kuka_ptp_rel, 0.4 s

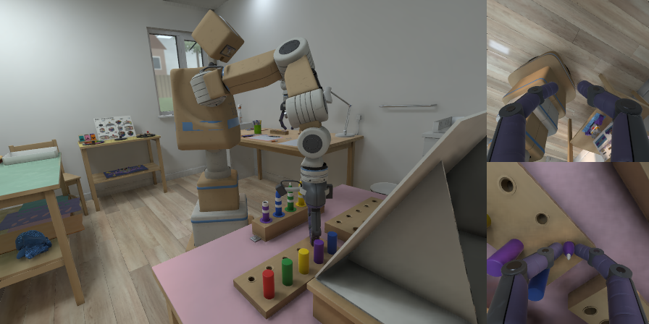R joints 106 23 125 90 49 13 76, 291 -585 32, 0 0 -100, 16 99 -1, 12, tips 0 -14 147, 0 15 147. L joints 126 33 -121 104 -72 25 -47, 398 274 197, 0 0 -100, 91 -42 0, 23, tips 0 20 146, 0 -20 147. Torso joints 456. Base. Camera 139 -1101 364, -1 97 -25, 100 -1 -6

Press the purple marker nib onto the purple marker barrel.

R: PTP_REL {A1 0.72, A2 -0.35, A3 -0.57, A4 0.55, A5 0.24, A6 0.34, A7 -0.14}
R: GRIP(0.0)
R: SET_thumb({thumb_x 0.0, thumb_y 11.2, thumb_z -6.0})
R: SET_index({index_x 0.0, index_y -17.0, index_z -8.9})
L: PTP_REL {A1 -0.01, A2 0.00, A3 -0.02, A4 -0.05, A5 0.00, A6 0.01, A7 -0.05}
L: GRIP(23.2)
